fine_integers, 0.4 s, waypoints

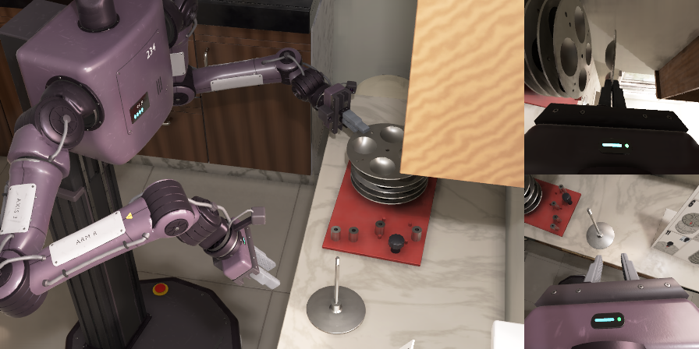R 499 -212 215, 49 33 -81, 56 -83 0, 34. L 500 310 149, 87 -50 -4, 3 -2 100, 2. Base. Camera 931 -1078 1387, -33 65 -69, 91 41 -4
49943,-21232,21512,-27014,-8310,-8782,3390,50007,31044,14904,14451,8320,8079,242,0,0,0

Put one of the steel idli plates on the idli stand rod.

49948,-21323,21494,-27010,-8307,-8782,3390,51192,17538,21869,15579,7454,6856,25,-2,4,1
